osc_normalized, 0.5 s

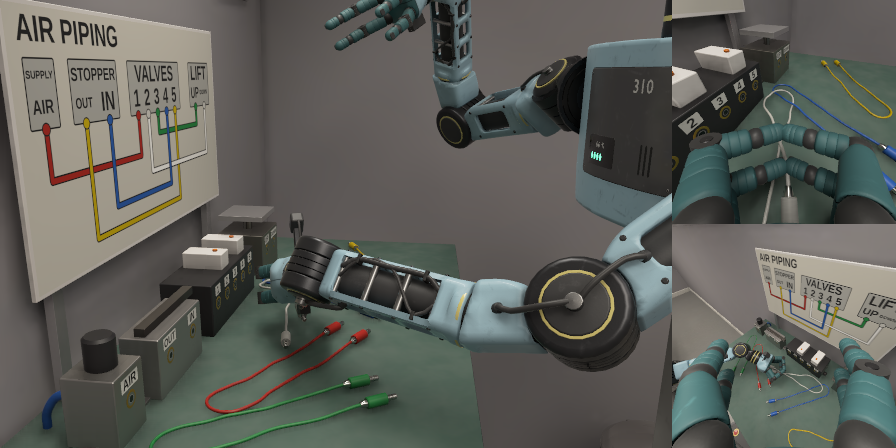R 411 -277 444, 75 45 -48, 47 -88 -8, 112, tips 19 -66 131, 19 66 131, -19 66 131, -19 -66 131. L 532 -181 56, 10 -91 -41, -99 -11 0, 0, tips 19 4 110, 19 -6 111, -19 -4 109, -19 8 110. Base. Camera 561 695 380, -11 -96 -25, -99 11 0

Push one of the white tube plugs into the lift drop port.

[0.000, 0.000, 0.000, 0.000, 0.000, 0.000, -1.00, 0.000, 0.000, 0.000, 0.000, 0.000, 0.000, 0.000, 0.000, 0.000, 0.000, 0.000, 0.000, -0.150, -0.075, -0.192, -0.001, 0.000, -0.186, 1.00, 0.000, 0.000, 0.000, 0.000, 0.000, 0.000, 0.000, 0.000, 0.000, 0.000, 0.000, 0.000, 0.000, 0.000, 0.000]
